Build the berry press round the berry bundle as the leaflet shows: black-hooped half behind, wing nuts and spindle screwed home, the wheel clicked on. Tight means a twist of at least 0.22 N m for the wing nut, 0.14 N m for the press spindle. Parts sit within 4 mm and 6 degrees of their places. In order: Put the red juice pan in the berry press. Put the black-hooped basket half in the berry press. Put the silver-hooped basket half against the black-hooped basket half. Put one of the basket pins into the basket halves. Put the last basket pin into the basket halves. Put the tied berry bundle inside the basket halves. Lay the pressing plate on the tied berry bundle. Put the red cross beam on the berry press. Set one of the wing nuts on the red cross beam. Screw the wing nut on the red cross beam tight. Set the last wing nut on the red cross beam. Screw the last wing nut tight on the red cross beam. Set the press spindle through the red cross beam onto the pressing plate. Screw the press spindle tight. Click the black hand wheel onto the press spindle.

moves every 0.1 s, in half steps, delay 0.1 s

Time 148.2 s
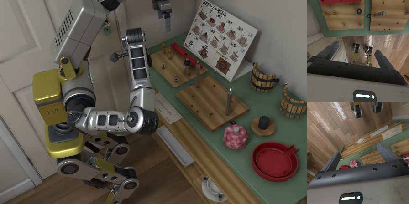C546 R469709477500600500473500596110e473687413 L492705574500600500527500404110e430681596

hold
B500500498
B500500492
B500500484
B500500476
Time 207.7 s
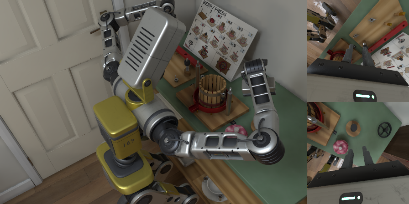C546 R582731466529594518594475476028e561689385 L497739579500600500545499589028e427701578

L498516527500496500500
L497532550500494500500
L499542568500490500500
L498550580500488500500
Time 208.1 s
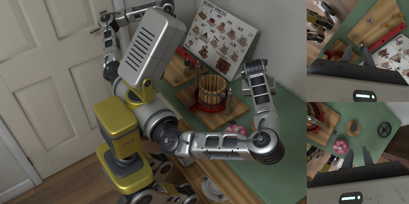C546 R582731466530594518594475476028e561689385 L497744587500600500542500591032e427704579

L497552585500488500500
L497554587500488500500
L497554587502488500500
L499554584502488500500
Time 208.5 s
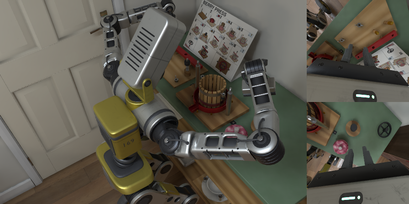C546 R582731466530594518594475476028e561689385 L496755605500600500533500594032e430707580

L498556580500488500500
L499554566500492500500
L499548548502494500500e525506502
L500534527
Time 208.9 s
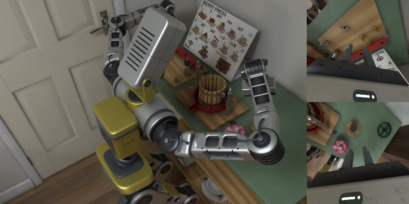C546 R582731466530594518594475476028e561689385 L496767620500600499526501597032e437709581

L500522510
L500512502
L500504500
hold
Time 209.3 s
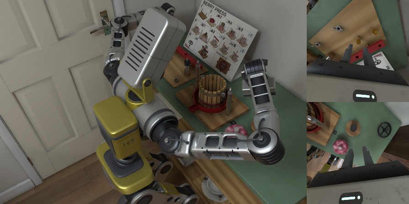C546 R582731466529594518594475476028e561689385 L496771623500600500525500597032e437710581

hold
hold
L498516502500498500500
L497532503
L497542503
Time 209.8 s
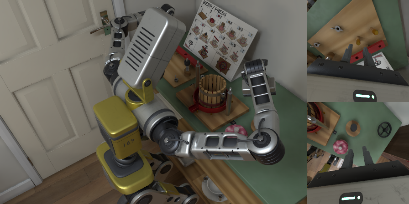C546 R582731466529594518594475476028e561689385 L495775623500600500524500597032e437711581

L497544503
L498538500
L498526500
L500512500
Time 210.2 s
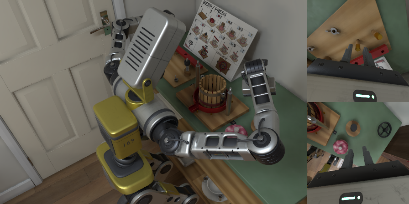C546 R582731466529594518594475476028e561689385 L495782623500600500524500597032e438714581

L500504500
hold
L500500500500500500468
hold
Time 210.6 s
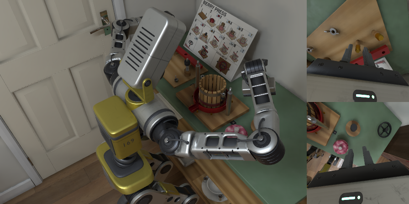C546 R582731466530594518594475476028e561689385 L495783623500600500524500597030e438714581

hold
hold
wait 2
L500486500
L500468500
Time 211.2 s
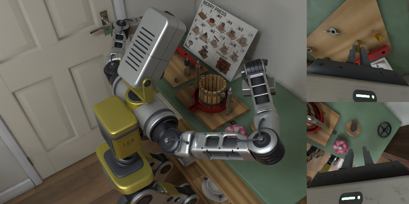C546 R582731466529594518594475476028e561689385 L495782623500600500524500597013e438714581

L500448500
L500440498
L500450498
L500468500
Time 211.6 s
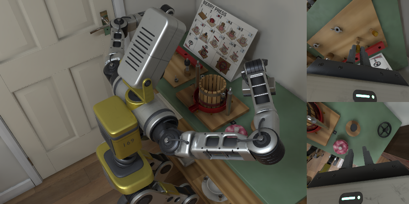C546 R582731466530594518594475476028e561689385 L495771623500600500524500597013e436711581

hold
L500496500
hold
hold
L503492485500502500500
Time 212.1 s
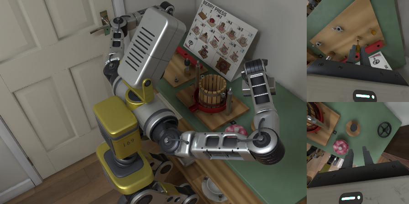C546 R582731466529594518594475476028e561689385 L495769623500600500524500597013e437710581

L507482468500506500500
L513466442500512500500
L517454422500516500500
L520448409500518500500e480478494
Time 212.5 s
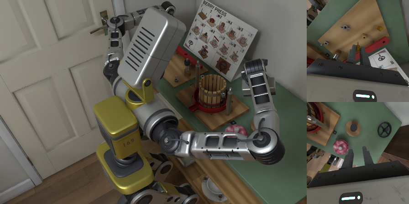C546 R582731466529594518594475476028e561689385 L497762612500600501532499595013e432708580

L519446405498518500500
L521446405498518500500
L521448405498518500500
L529456401498518500500
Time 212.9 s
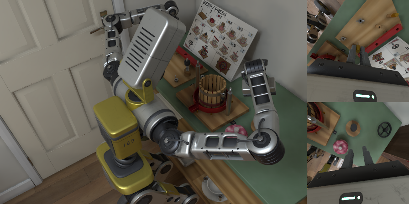C546 R582731466529594518594475476028e561689385 L502751591500600501544499590013e431704580

L536468399498520500500
L545482399500520500500
L549492401500518500500e550470495
L551498402498518500500
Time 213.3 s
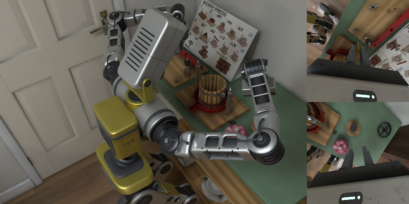C546 R582731466530594518594475476028e561689385 L511746570500600501557499582013e440699579

L554498404498518500500
L556500403498518500500
L556500403500518498500
L561500408500518498500
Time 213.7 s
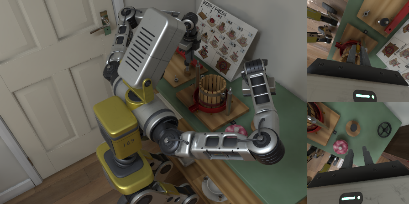C546 R582731466530594518594475476028e561689385 L522746549500600500567500574013e456694576

L566498413500520500500e587482466
L573500418498520500500e591482457
L577502423498518498500e589490451
L580502426500518498500e588498445
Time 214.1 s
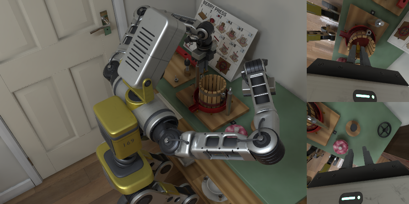C546 R582731466530594518594475476028e561689385 L538746531499600500577501564013e475691566

L580502428500518498500e586500437
L571510434500516500500
L560518447500512498500
L536522469500508498500
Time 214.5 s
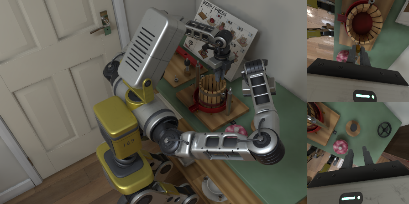C546 R582731466530594518594475476028e561689385 L553749516499600500584501554013e491693554

L516520488
L504512499
L502506502
hold
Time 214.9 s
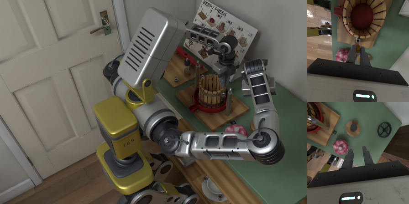C546 R582731466530594518594475476028e561689385 L555751515500600500585500553013e493694552

hold
hold
L498508502
L497516505
L497524503
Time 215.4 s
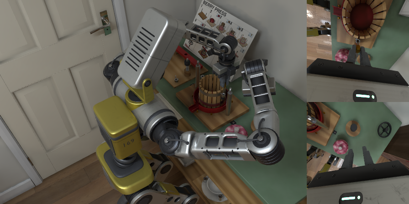C546 R582731466529594518594475476028e561689385 L555753515500600500585500553013e493695553

L498528500
L500532500
L500534500
L500528500
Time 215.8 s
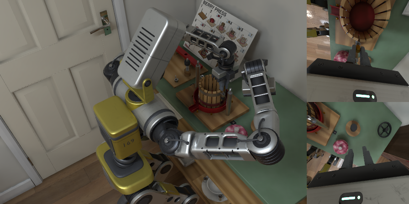C546 R582731466529594518594475476028e561689385 L555760515500600500585500553013e494698554

L502522498
L503516497
L504514499
L502508500
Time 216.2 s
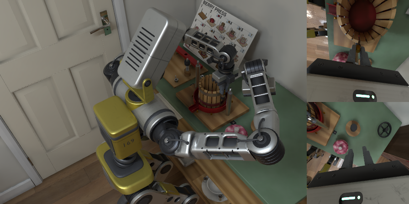C546 R582731466529594518594475476028e561689385 L555764515500600500585500553013e495700553

hold
hold
L500502500500500500519
hold
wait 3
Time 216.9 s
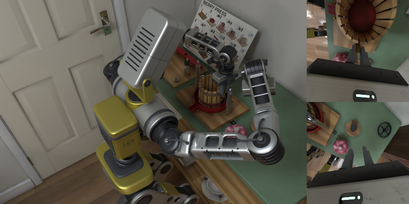C546 R582731466530594518594475476028e561689385 L555764515500600500585500553025e495700553

hold
hold
hold
L500484500
L497466503500502500500
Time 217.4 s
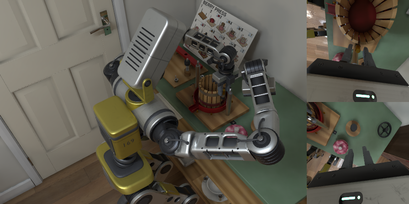C546 R582731466529594518594475476028e561689385 L555763515500600500585500553032e495700553

L479448517500504500500
L459444536500508500500
L439464555500514500500
L423490567500516500500
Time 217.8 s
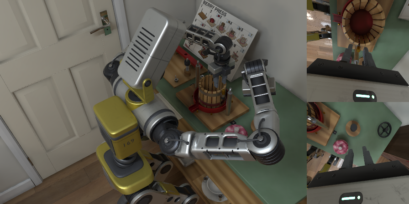C546 R582731466529594518594475476028e561689385 L547753522500600500588500547032e486695560

L418500570500516500500e413498561
L418500572500518502500e410500554
L418500574500518502500e406508548
L419500578500518502500e403514543
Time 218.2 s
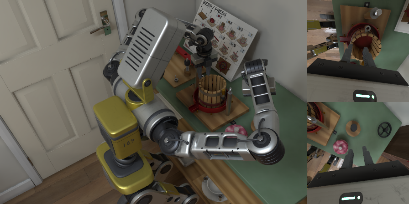C546 R582731466529594518594475476028e561689385 L530753538501600500593500536032e466696573

L425500583500518502500
L434500587500518502500
L441500593500516500500
L444500597500516500500
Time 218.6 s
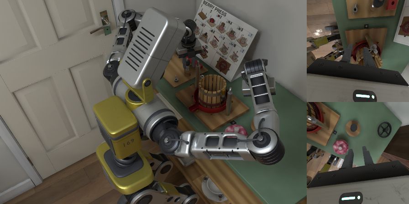C546 R582731466529594518594475476028e561689385 L515753557501600500597499523032e446701579

L446500596500518502500
L448500594502518502500
L446502595502518502500e438514498
L446502596500516500500
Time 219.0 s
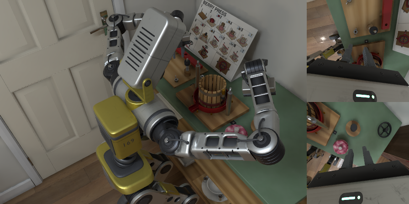C546 R582731466529594518594475476028e561689385 L503753577500600500599500510032e431706580

L451504598500516500500
L457510598500518502500
L467518600502518502500
L474526602502518500500
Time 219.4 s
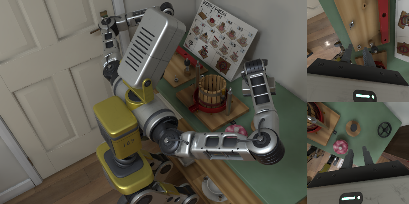C546 R582731466529594518594475476028e561689385 L494755599500600500600500498032e425709579

L479530603500518500500
L481532605500518500500
L485532604502518500500e538498506
L486532600502518500500
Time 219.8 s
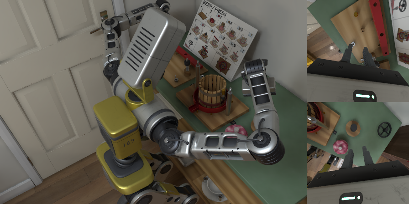C546 R582731466530594518594475476028e561689385 L489762621500600499599500484032e430710580

L487534587504514499500
L491538570502512500500
L497532542
L502524518
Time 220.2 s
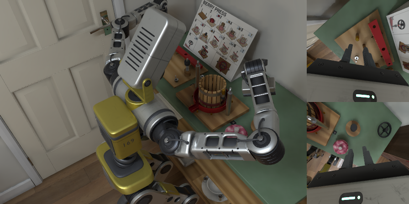C546 R582731466530594518594475476028e561689385 L487769636500600499597500476032e440712581

L503514505
L502506502502502500500
hold
hold
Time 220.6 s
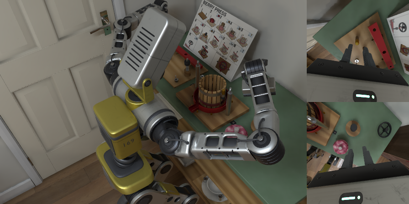C546 R582731466529594518594475476028e561689385 L487771637500600500597500475032e441713581

hold
L500514500
L498530500500498502500
L498542500
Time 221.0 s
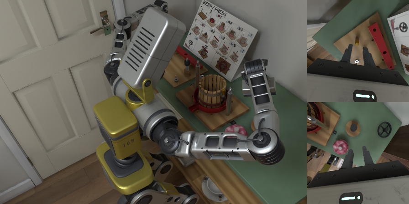C546 R582731466529594518594475476028e561689385 L487774637500600500597500476032e441714581

L500544500
L500536500
L500524502
L500512502
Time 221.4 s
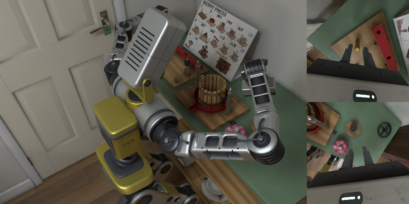C546 R582731466529594518594475476028e561689385 L487782637499600500597501476032e442717581

hold
hold
L500500500500500500468
hold
hold
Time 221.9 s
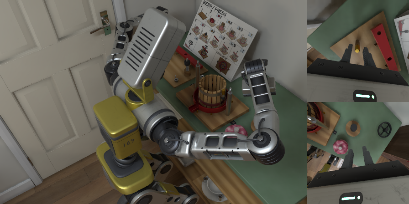C546 R582731466529594518594475476028e561689385 L487783637499600500597501476014e442717581

hold
hold
hold
L500486500
L500468500
